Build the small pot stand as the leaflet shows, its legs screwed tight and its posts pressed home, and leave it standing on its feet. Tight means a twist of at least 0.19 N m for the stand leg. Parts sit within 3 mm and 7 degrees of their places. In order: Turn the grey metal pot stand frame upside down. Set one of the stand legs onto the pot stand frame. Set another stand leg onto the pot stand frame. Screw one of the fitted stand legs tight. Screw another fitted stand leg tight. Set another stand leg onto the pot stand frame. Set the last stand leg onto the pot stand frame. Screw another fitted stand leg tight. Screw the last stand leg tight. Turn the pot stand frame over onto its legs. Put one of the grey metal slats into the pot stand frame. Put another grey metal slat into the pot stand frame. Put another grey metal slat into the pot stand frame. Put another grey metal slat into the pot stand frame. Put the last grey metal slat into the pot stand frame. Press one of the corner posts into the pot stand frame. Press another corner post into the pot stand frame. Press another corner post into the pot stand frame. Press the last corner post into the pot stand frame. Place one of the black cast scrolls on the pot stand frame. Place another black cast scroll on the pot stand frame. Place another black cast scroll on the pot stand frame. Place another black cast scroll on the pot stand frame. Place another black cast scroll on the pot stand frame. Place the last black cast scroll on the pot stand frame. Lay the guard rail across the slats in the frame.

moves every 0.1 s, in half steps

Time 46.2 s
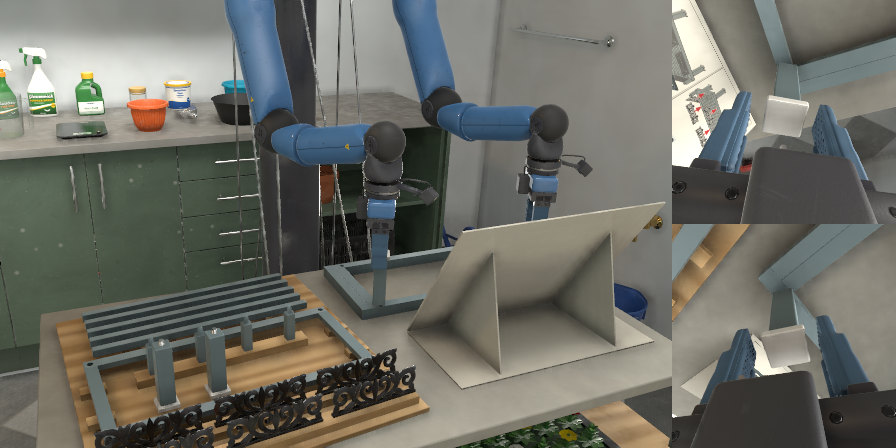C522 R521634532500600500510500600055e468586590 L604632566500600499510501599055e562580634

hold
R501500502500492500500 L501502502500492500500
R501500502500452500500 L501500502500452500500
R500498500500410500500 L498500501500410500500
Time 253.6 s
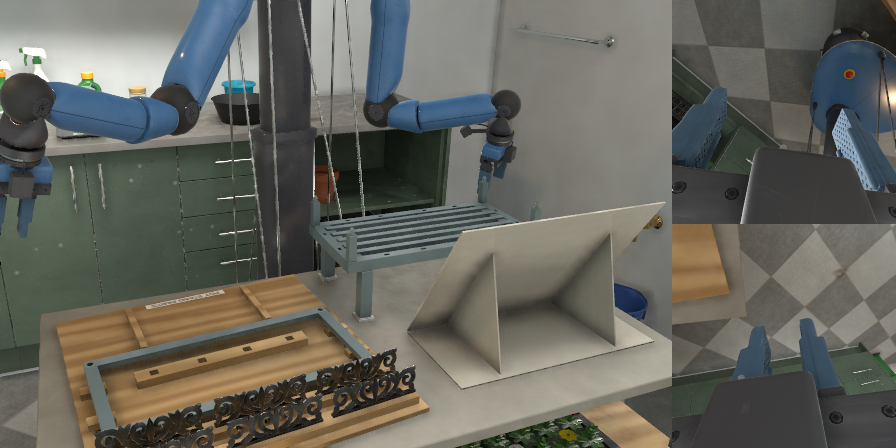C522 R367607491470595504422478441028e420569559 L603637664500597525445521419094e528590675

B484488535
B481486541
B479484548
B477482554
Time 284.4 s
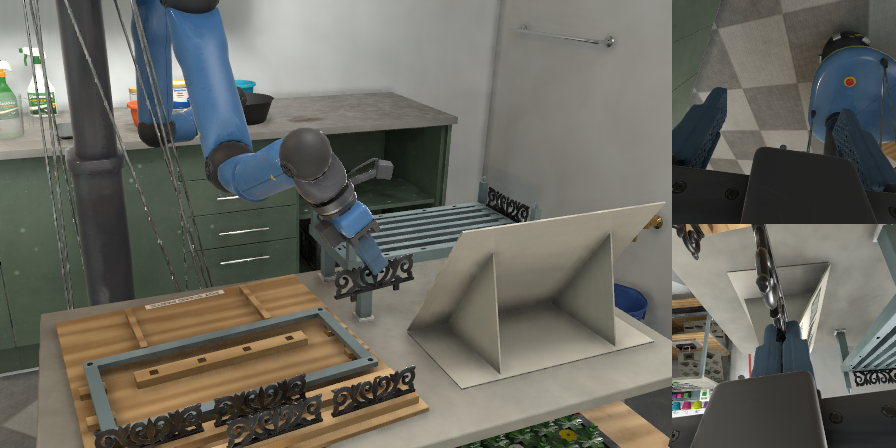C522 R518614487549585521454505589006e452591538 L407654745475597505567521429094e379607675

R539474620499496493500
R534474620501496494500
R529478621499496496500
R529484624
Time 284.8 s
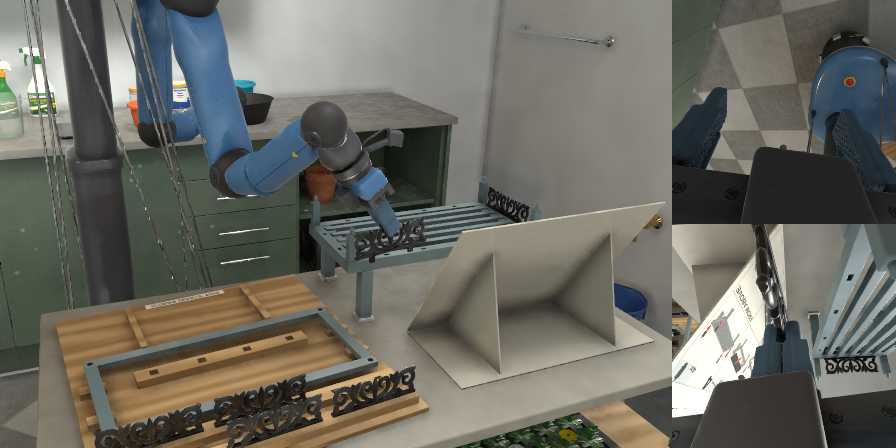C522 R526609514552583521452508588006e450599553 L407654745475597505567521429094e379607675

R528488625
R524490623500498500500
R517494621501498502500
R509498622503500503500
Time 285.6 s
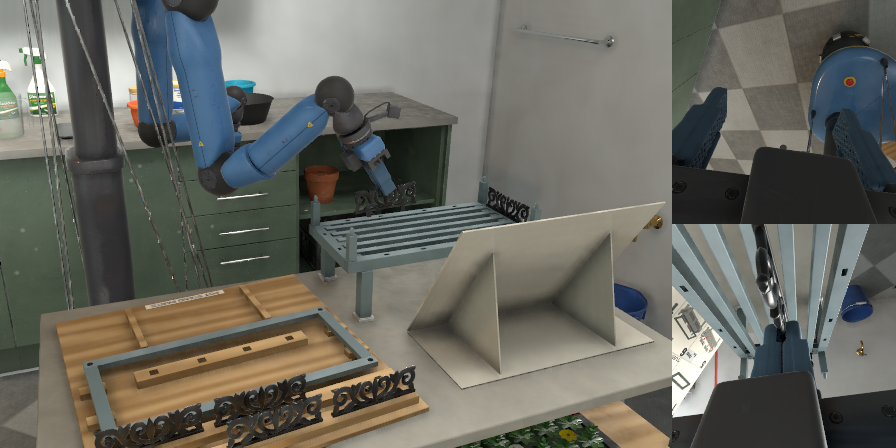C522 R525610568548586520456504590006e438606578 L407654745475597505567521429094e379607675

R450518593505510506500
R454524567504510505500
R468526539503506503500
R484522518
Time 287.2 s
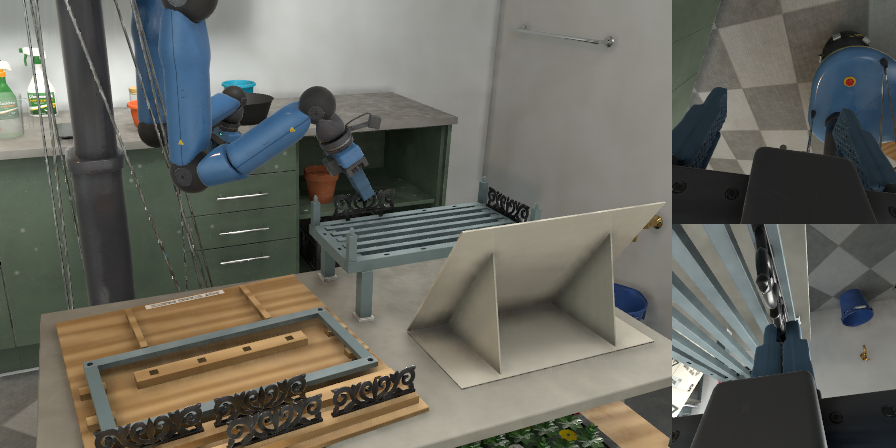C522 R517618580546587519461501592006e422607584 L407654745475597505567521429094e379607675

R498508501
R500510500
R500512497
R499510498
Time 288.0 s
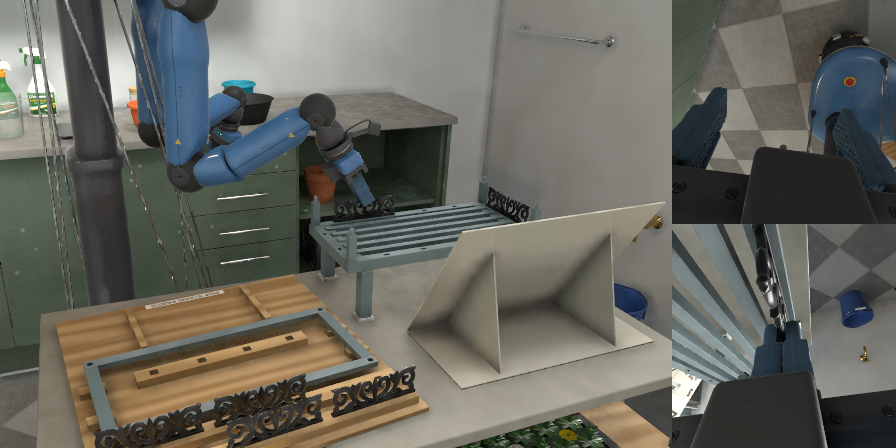C522 R517621580546587519461500592006e420607585 L407654745475597505567521429094e379607675

R499500498500502500516
hold
R500500500500500500500
hold
R499498498500498500500
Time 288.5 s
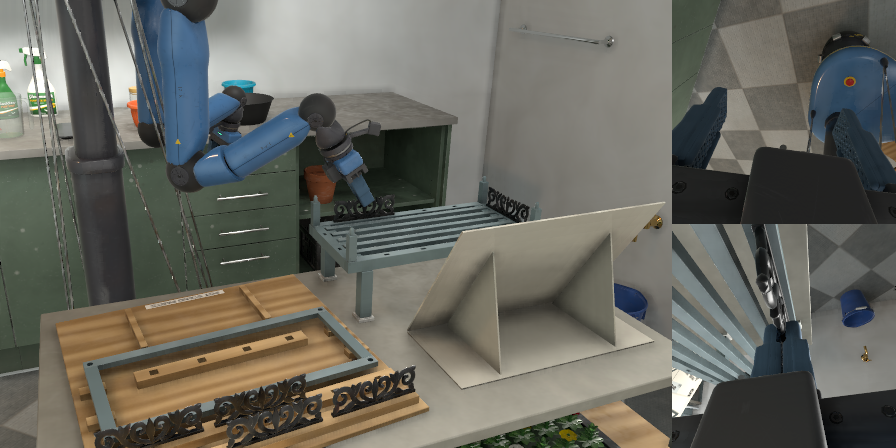C522 R517621580546587519462500592006e420607585 L407654745475597505567521429094e379607675

R497496497
R491484492499498498500
R482470484496494498518
R469460466489482493500
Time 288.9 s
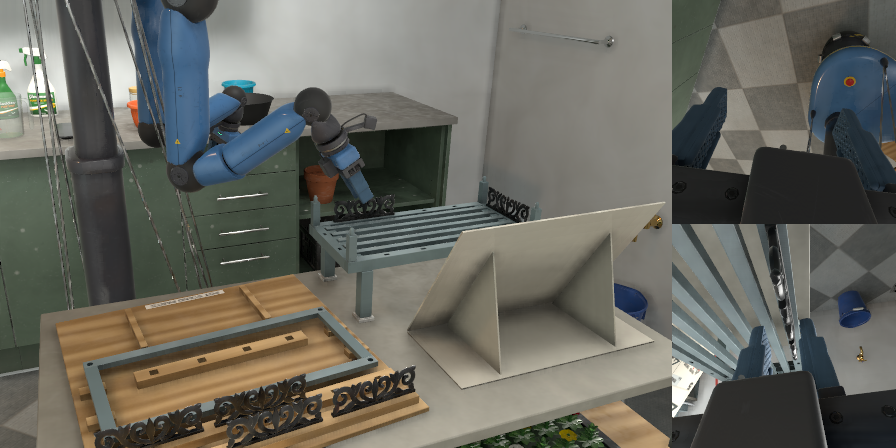C522 R514617577547586519457503590028e420607585 L407654745475597505567521429094e379607675

R460452445483472488500
R456460427476462486500
R460472417469454484500
R466488411464452488500
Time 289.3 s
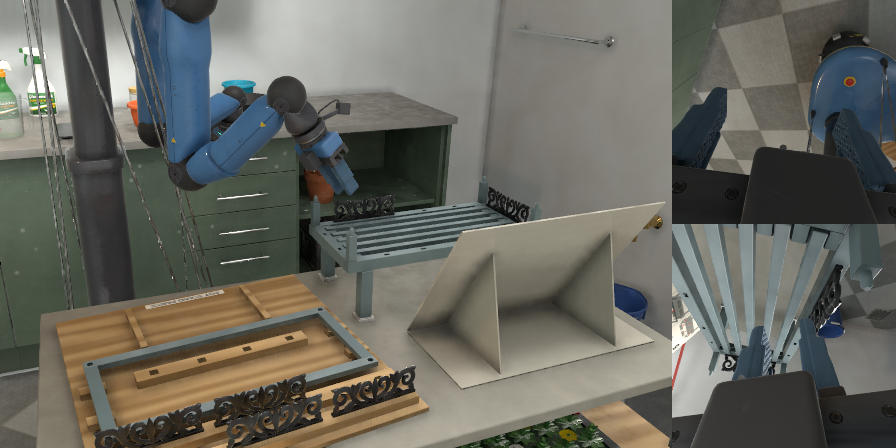C522 R505609561551584517434526571028e421607587 L407654745475597505567521429094e379607675

R469500409460454492500
R471510405456454497500
R471516399456456503500
R472522396458456506500
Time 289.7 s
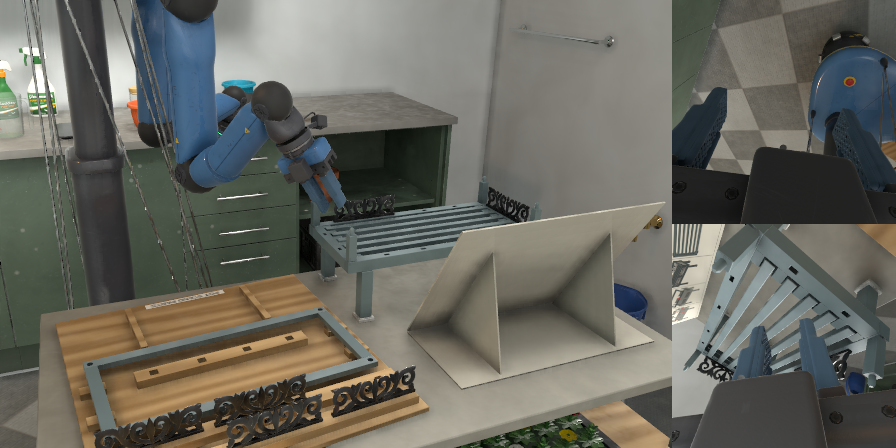C522 R498611539548587507416544532028e426607584 L407654745475597505567521429094e379607675

R471528392459454510500
R468534389461454516500
R464538387462454520500
R460540388465452524500
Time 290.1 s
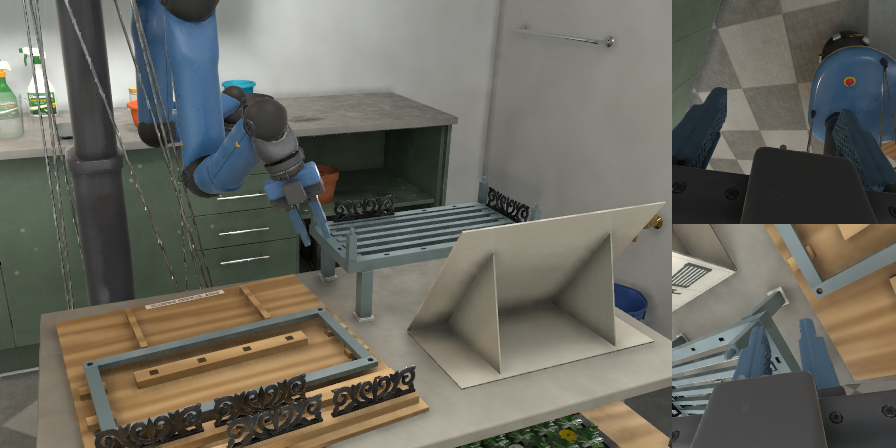C522 R491619515537593497408536488028e432607575 L407654745475597505567521429094e379607675

R458540389469452525500
R454538390473452527500
R450536391476450530500
R449536394480450532500
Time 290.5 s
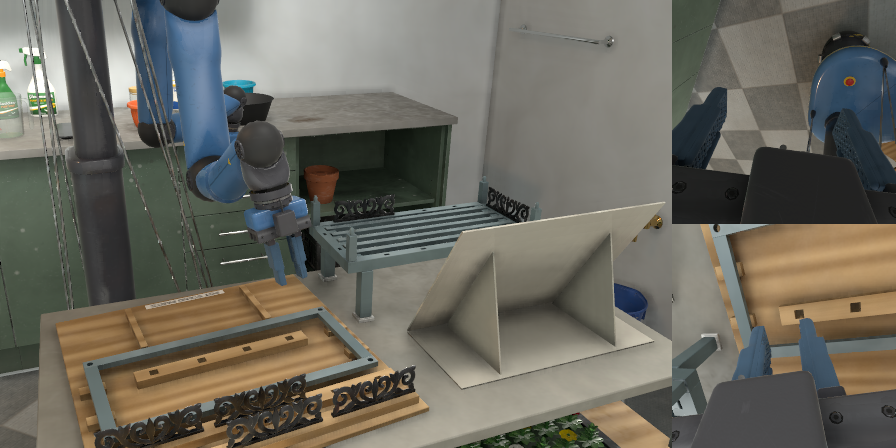C522 R481627491520597490415512449028e436604564 L407654745475597505567521429094e379607675

R449536400484450534500
R450532404488450536500
R451528409491450536500
R449524413494450536500
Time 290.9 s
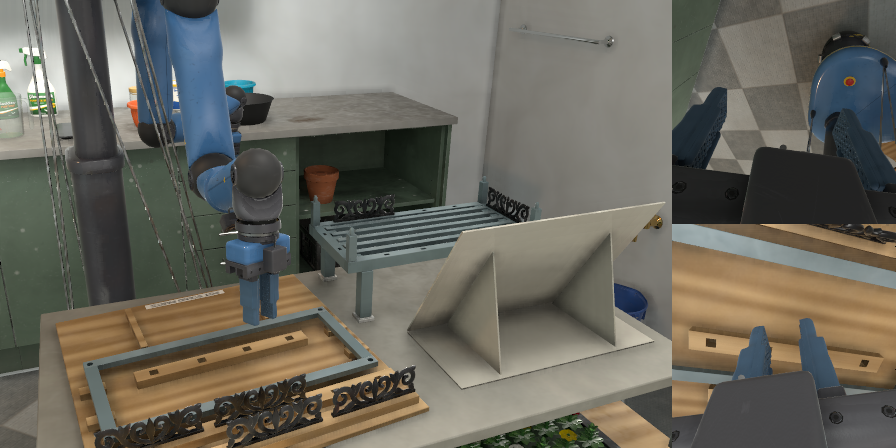C522 R469634471499599486441488420028e440600551 L407654745475597505567521429094e379607675

R449520415498448538500
R447516417502448537500
R448514418504448536500
R449510423505448535500
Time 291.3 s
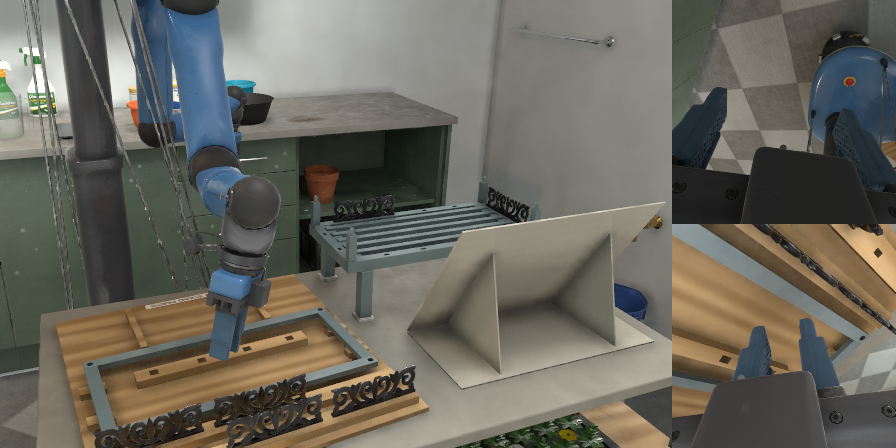C522 R458638453478596484481479404028e443593538 L407654745475597505567521429094e379607675

R449508425508448535500
R452506428511448532500
R453504433513448531500
R455504439511450530500
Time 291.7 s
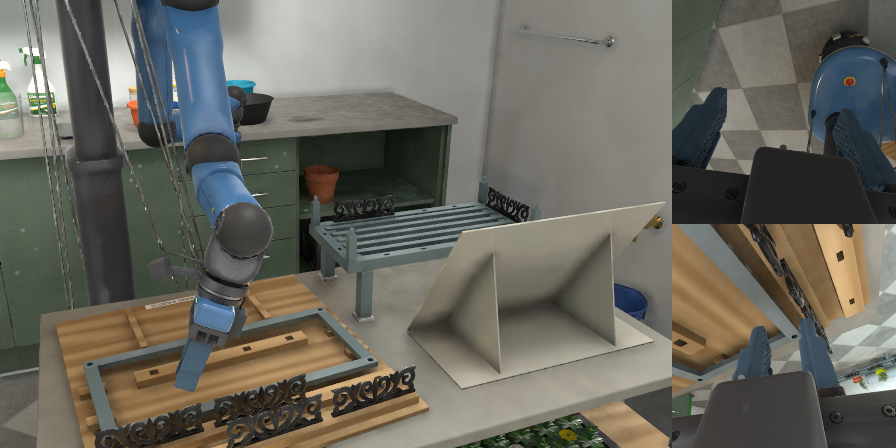C522 R448639439464591481519487403028e445584526 L407654745475597505567521429094e379607675

R463504445512454527500
R474502459511464520500
R484500474507476512500
R493500488502488506500
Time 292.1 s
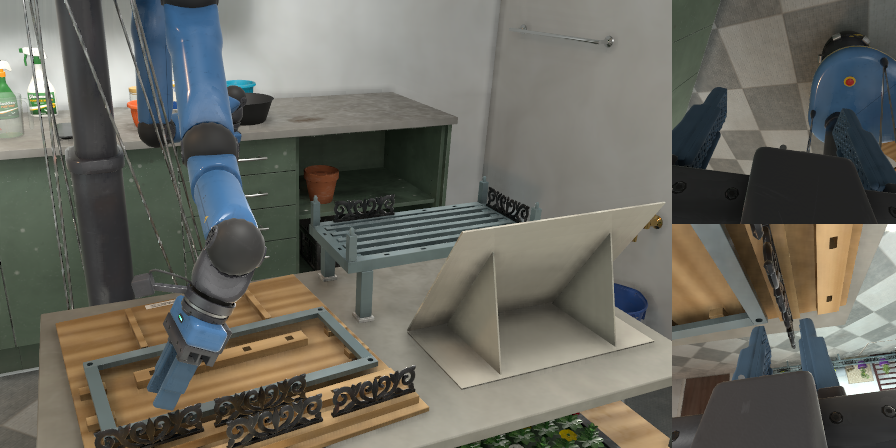C522 R442640430456587477546500411028e445578519 L407654745475597505567521429094e379607675

R497500497
hold
hold
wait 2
R503500500
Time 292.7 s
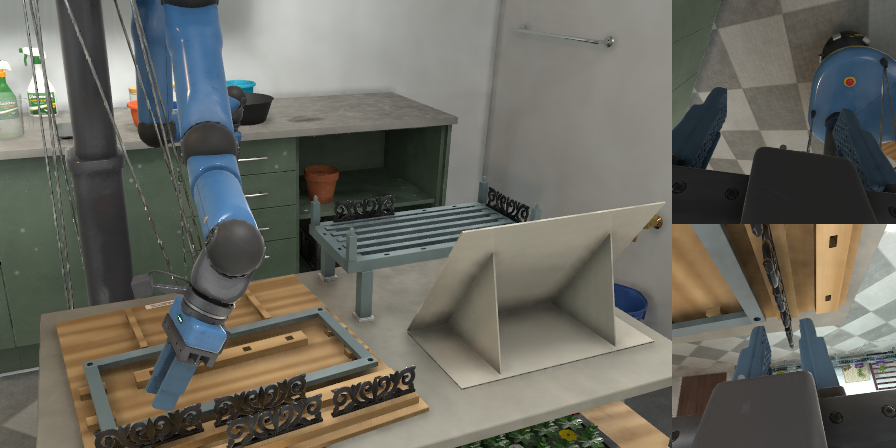C522 R441640429456587477547500412028e445578519 L407654745475597505567521429094e379607675

hold
hold
hold
R495508497
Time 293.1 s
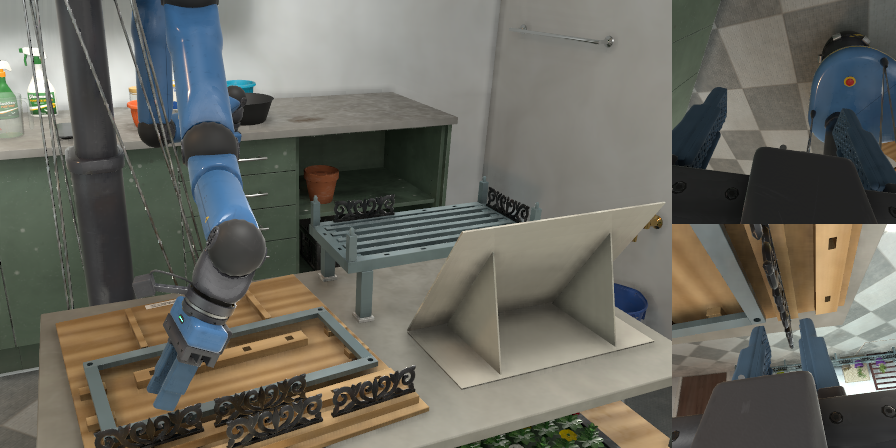C522 R442640429456587477547500412028e445578519 L407654745475597505567521429094e379607675

R488518495
R482528494
R481534490499500498472
R484530490
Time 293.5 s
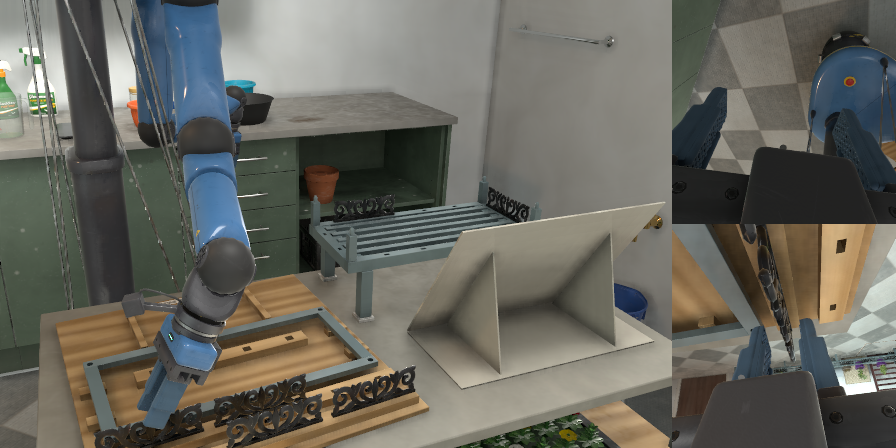C522 R438647428456587477547500411028e444575516 L407654745475597505567521429094e379607675

R489520493
hold
R500502500
hold
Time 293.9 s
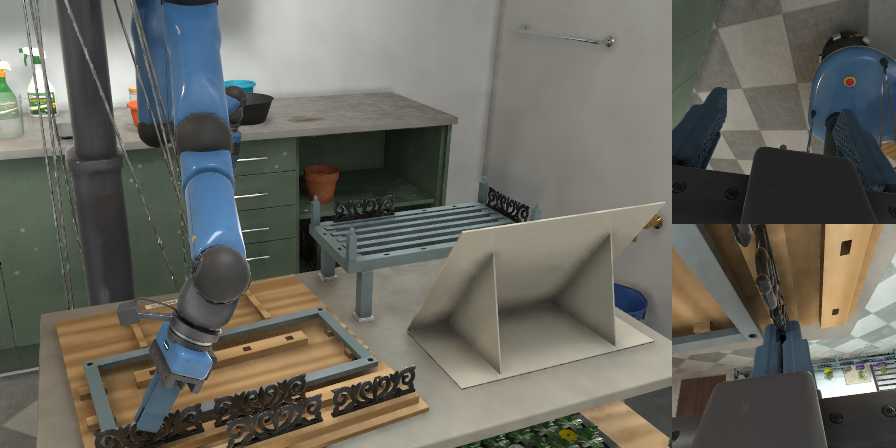C522 R437649427456587476547500412006e444573514 L407654745475597505567521429094e379607675

hold
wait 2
R502488499
R502476499
R500468500500500500500
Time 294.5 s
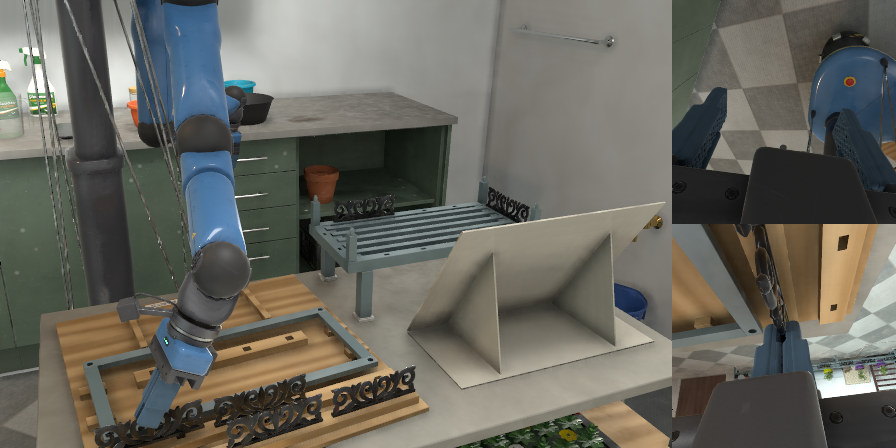C522 R437646427456587477547500412006e444574515 L407654745475597505567521429094e379607675

R500464503500498500500
R497468513504492505500
R493472524509486508500
R495466541513474513500
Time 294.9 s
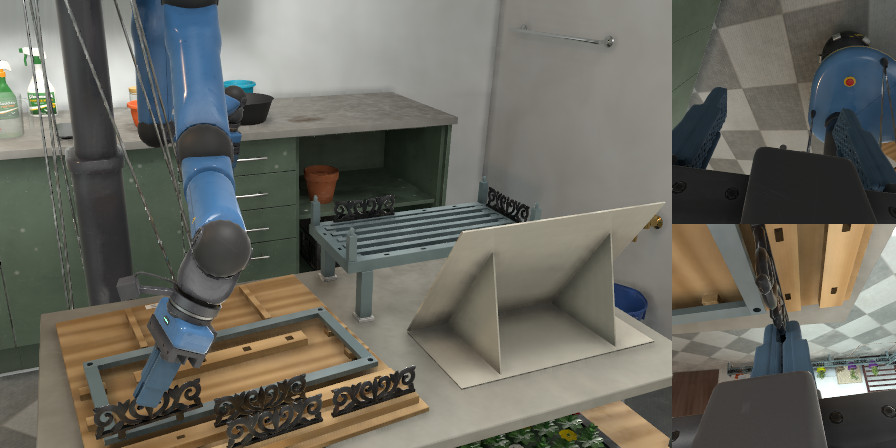C522 R437639430455586477552504415006e443579520 L407654745475597505567521429094e379607675

R500458557517464517500
R516450570514460517500
R532444577511460514500
R547442583507460512500
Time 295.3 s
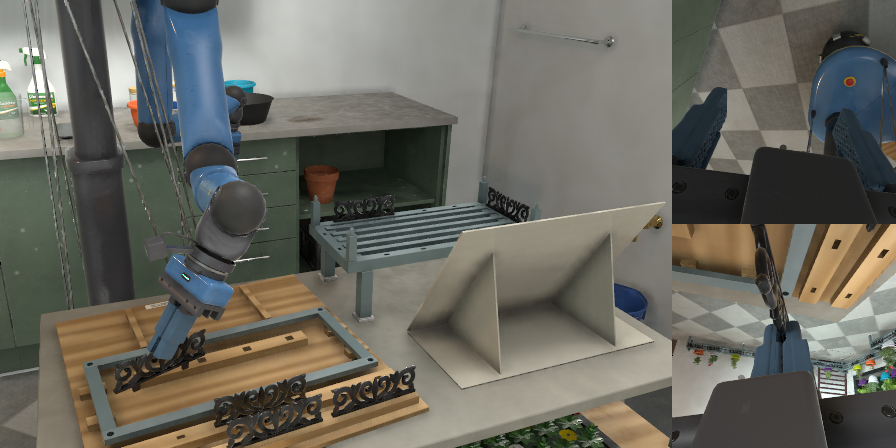C522 R440628444453584471573519435006e442592536 L407654745475597505567521429094e379607675

R561444587502462509500
R568446589497466505500
R571446589495466504500
R574448590493466501500
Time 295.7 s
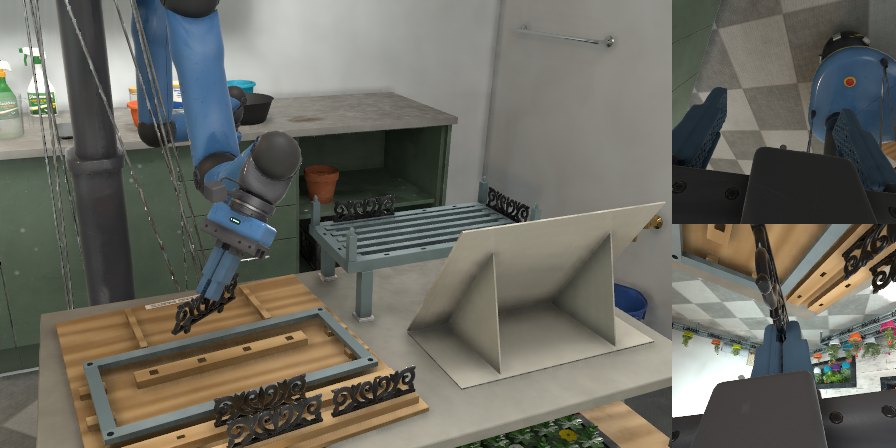C522 R455616464460581457588522458006e443600553 L407654745475597505567521429094e379607675

R575450591490468498500
R570454595491470495500
R566458596492470494500
R563462598492468491500
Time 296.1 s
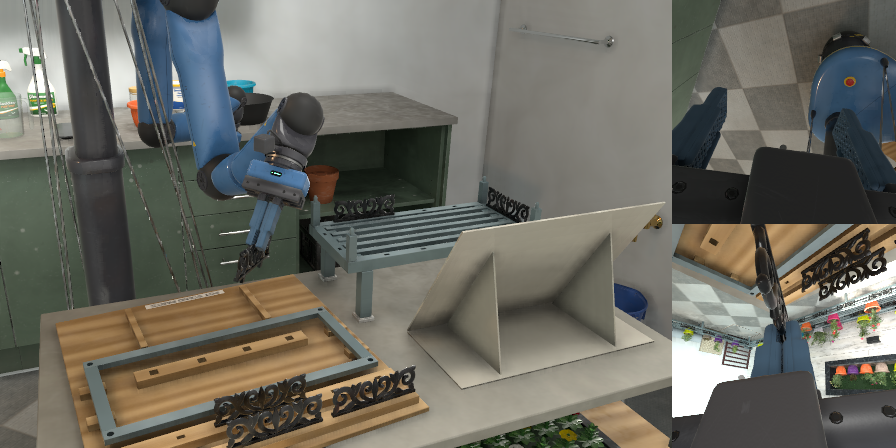C522 R470605485474578443596516479006e441605567 L407654745475597505567521429094e379607675

R561466600493466488500
R561468605494466487500
R560472608497466487500
R559484612501466486500
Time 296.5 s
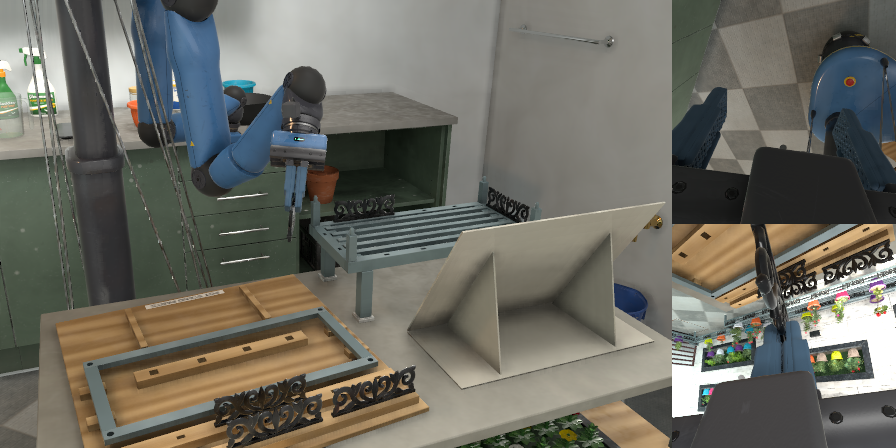C522 R483598509497577436600507504006e434607578 L407654745475597505567521429094e379607675

R558496615505464488500
R560510617511464491500
R557522611515466493500
R548530596515470496500
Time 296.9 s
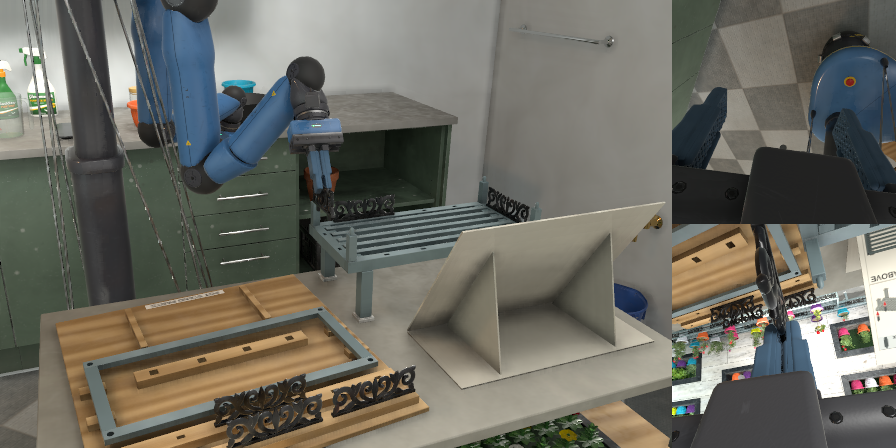C522 R495600534519580443595499530006e428607583 L407654745475597505567521429094e379607675

R537532576513478500500
R521532548510488502500
R509534524508494504500
R503544510507500505500
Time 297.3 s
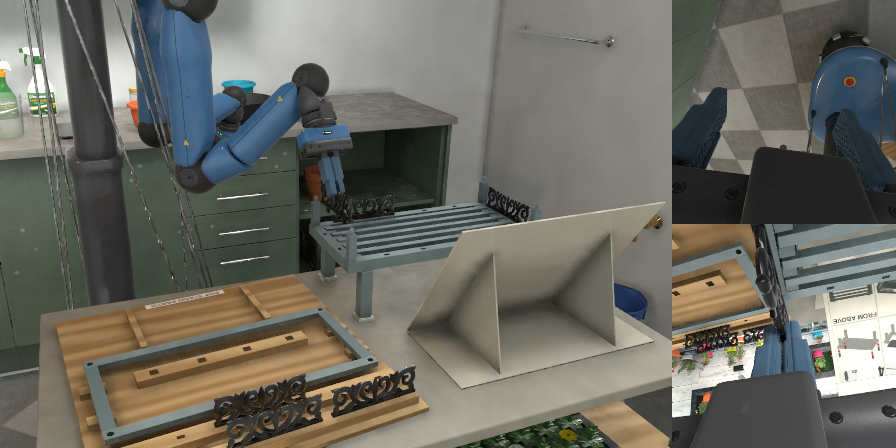C522 R500607545524584452591497540006e424607584 L407654745475597505567521429094e379607675

R501550504505502506500
R498540501504502505500
R500526500503502503500
R501514502
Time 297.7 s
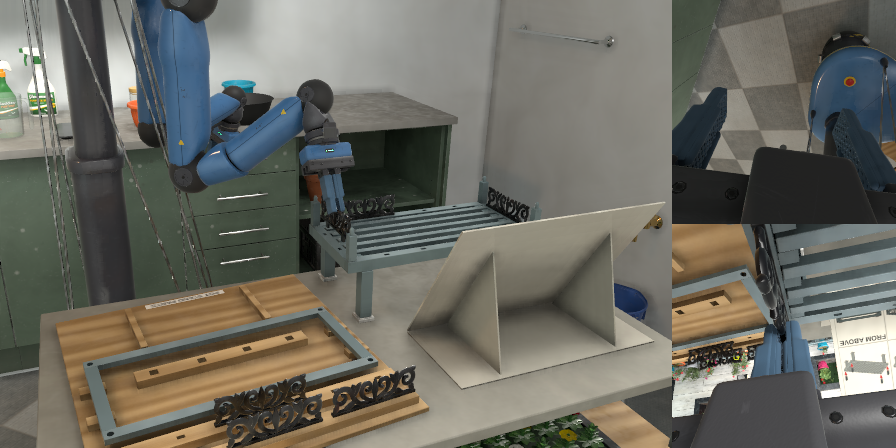C522 R500615546520586454592500539006e422607584 L407654745475597505567521429094e379607675

hold
hold
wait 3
R494502499
R492506499
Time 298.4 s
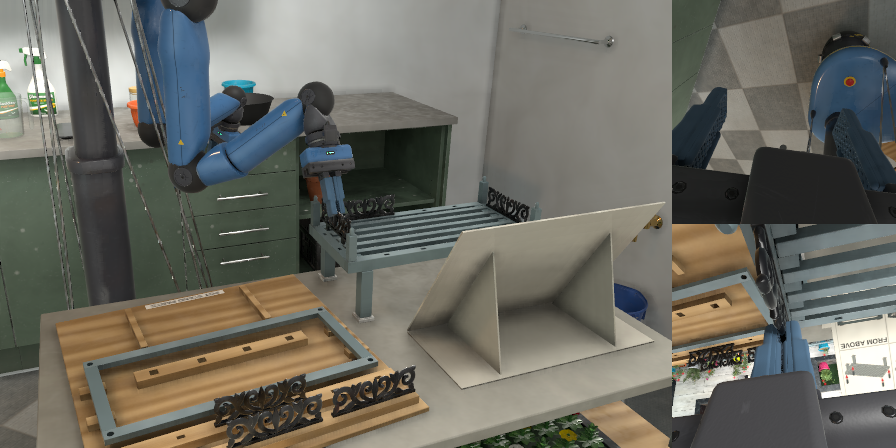C522 R500616546520587454592500539006e421607584 L407654745475597505567521429094e379607675

R493506498
R493506498500500503500
R496506498
R499504498500500500500
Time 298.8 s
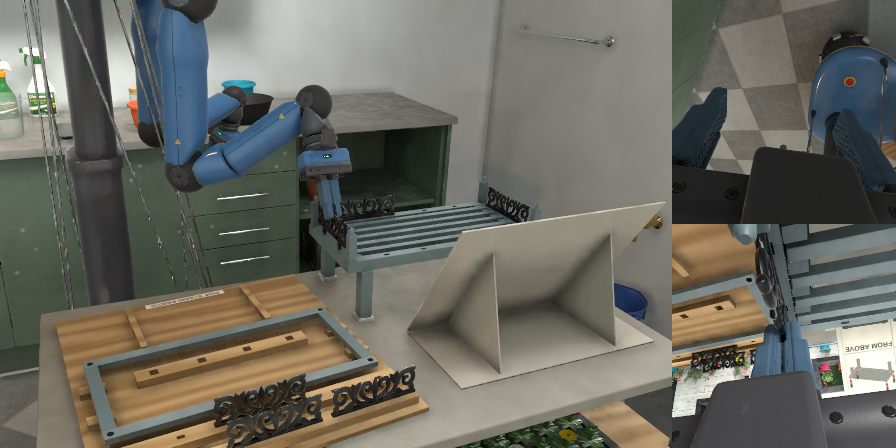C522 R499618545519587454592501539006e419607584 L407654745475597505567521429094e379607675

R500504500
R498504501
R500508500
R500510500
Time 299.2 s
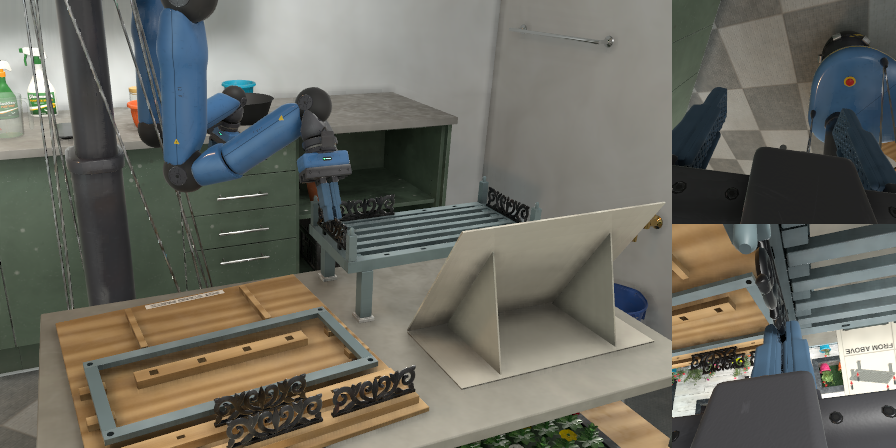C522 R499619546519587454592500539006e418607585 L407654745475597505567521429094e379607675

R500510500
R500510500
R499508498
R499504498
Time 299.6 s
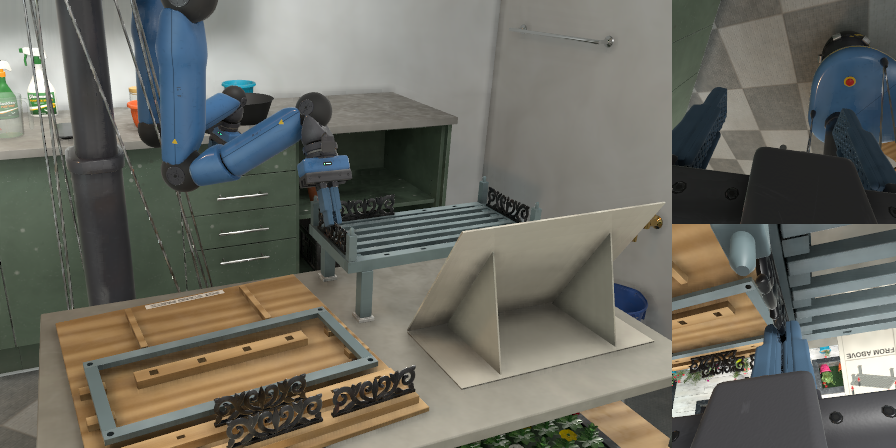C522 R499622546519587454592500539006e417607585 L407654745475597505567521429094e379607675

hold
hold
R500502500500500500516
hold
hold
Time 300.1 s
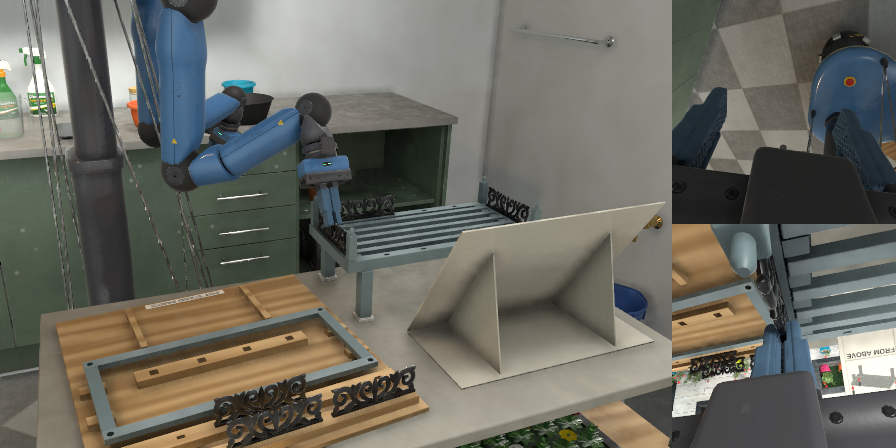C522 R499622545519587454592500539013e417607585 L407654745475597505567521429094e379607675

hold
hold
R498496501
R495484504500502500500
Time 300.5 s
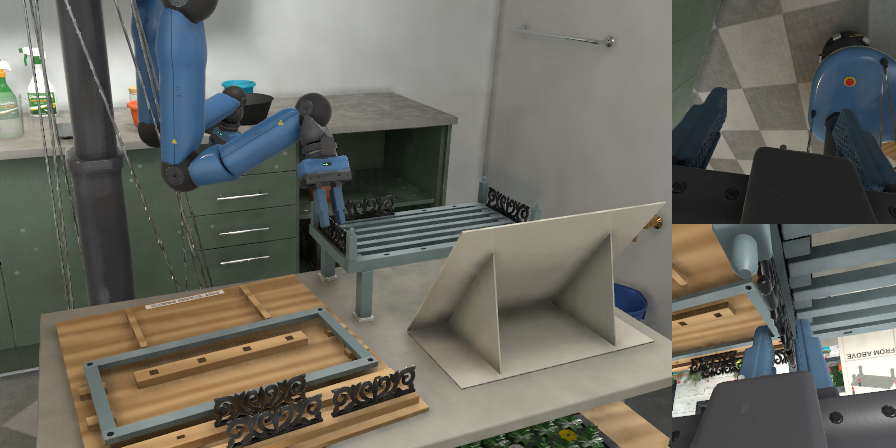C522 R498621546519587454592500538022e417607585 L407654745475597505567521429094e379607675

R493474501500508497506
R490470482501522492500
R485470460500536487500
R481474443502548483500
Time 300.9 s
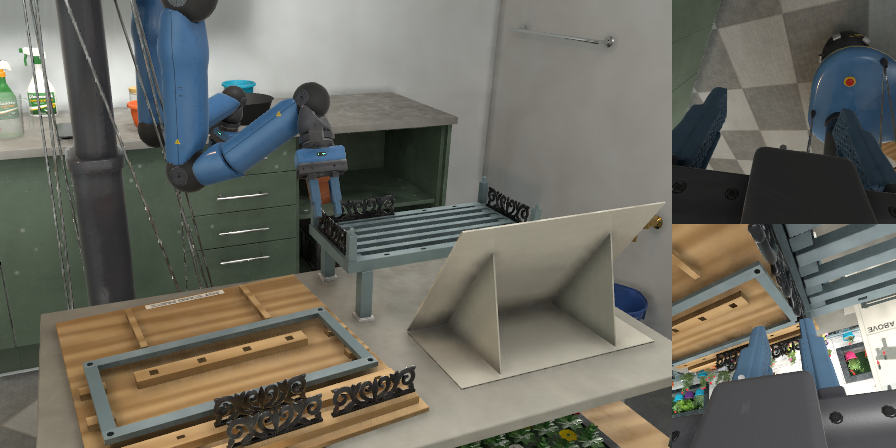C522 R496615540516586451598493519028e420607585 L407654745475597505567521429094e379607675

R480482431502556480500
R480490426502558480500
R480494426502560480500
R477498425502560480500
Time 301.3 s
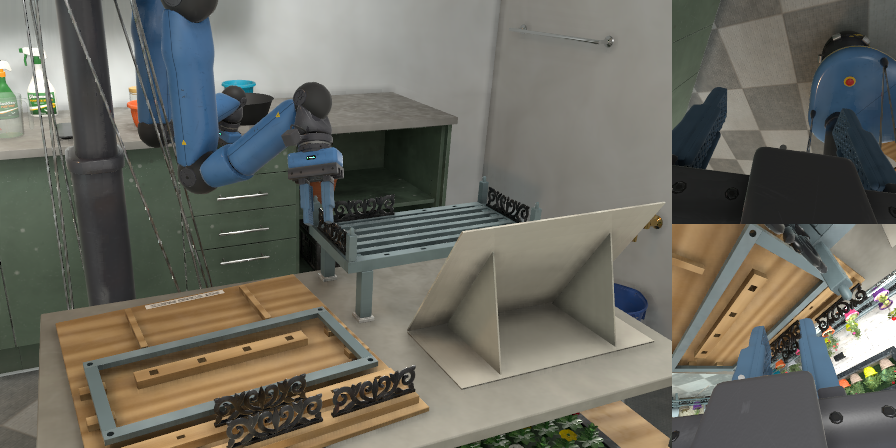C522 R491613524506585448594477474028e427607583 L407654745475597505567521429094e379607675

R477502425503558482500
R480508428505560481500
R481512430505560481500
R481516430506560482500
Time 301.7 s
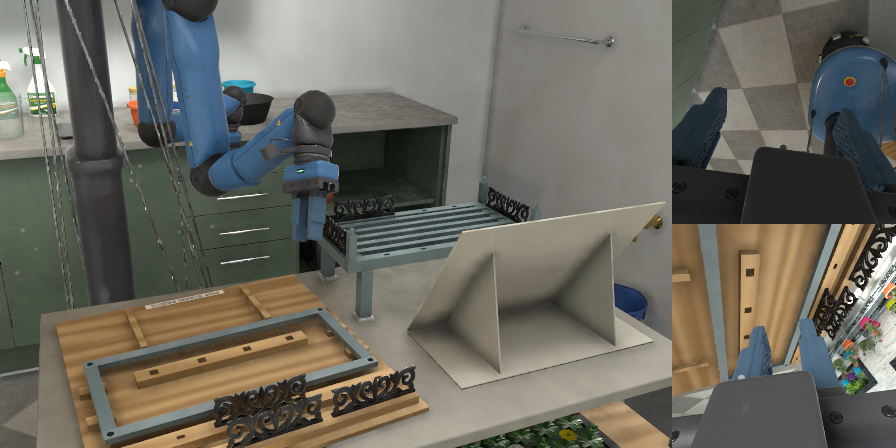C522 R487614510497587450572468439028e434607578 L407654745475597505567521429094e379607675

R483518432506558482500
R483518432506558482500
R482520434507560484500
R483522439507560484500
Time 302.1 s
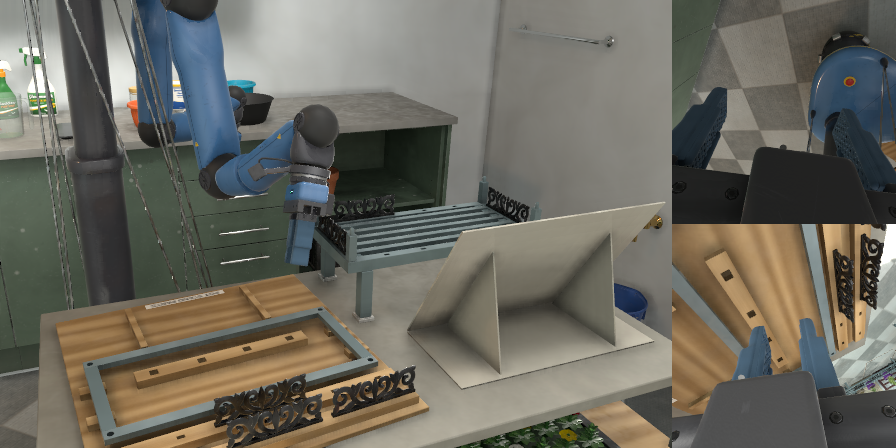C522 R483620492486591461526465410028e442604568 L407654745475597505567521429094e379607675

R485524440507558484500
R483522442507558484500
R484522443509560485500
R487522446509560485500
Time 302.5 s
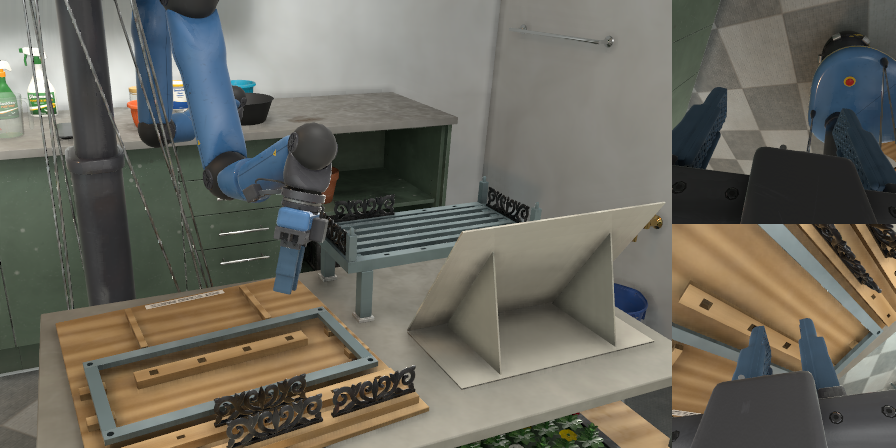C522 R480625479482595474479471407028e447601556 L407654745475597505567521429094e379607675

R488522450509560485500
R488522453508560488500
R489522455508560488500
R490520459508560488500
